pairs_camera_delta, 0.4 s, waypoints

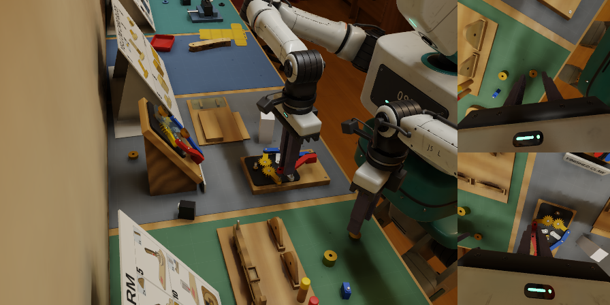R 136 33 958, -4 77 64, -37 -60 71, 13. L 276 143 861, -5 77 63, 66 -45 60, 44. Base. Camera 700, 5 -77 -64

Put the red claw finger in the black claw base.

R: position x=-1 y=+11 z=+8 rotation rx=-0.1 ry=-0.1 rz=+0.1 grip=-13 | L: position x=+0 y=+0 z=+0 | base forward=+0 left=+0 turn_left=+0.0
